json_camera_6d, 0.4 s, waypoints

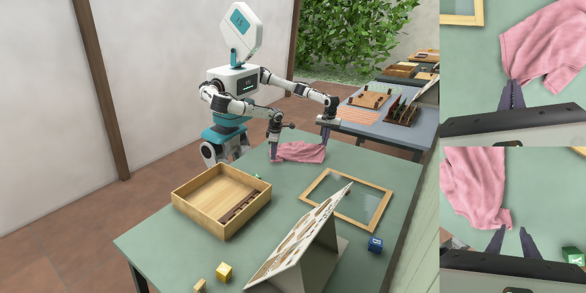R 303 45 1429, 9 78 61, -31 61 -73, 40. L 625 -19 1525, 3 88 48, -85 -22 47, 3. Base. Camera 801, -3 -88 -48
{"right": {"position": [0.303, 0.045, 1.429], "rotation": [0.947, 0.121, -0.297, -0.307, 0.610, -0.731], "gripper": 0.040}, "left": {"position": [0.625, -0.019, 1.525], "rotation": [-0.521, 0.423, -0.741, -0.853, -0.224, 0.472], "gripper": 0.003}, "base": [0.000, 0.000, 0.000]}

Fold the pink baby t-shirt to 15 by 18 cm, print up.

{"right": {"position": [0.333, 0.045, 1.406], "rotation": [0.888, 0.153, -0.434, -0.395, 0.737, -0.549], "gripper": 0.040}, "left": {"position": [0.614, -0.060, 1.506], "rotation": [-0.538, 0.416, -0.734, -0.841, -0.203, 0.501], "gripper": 0.001}, "base": [0.000, 0.000, 0.000]}
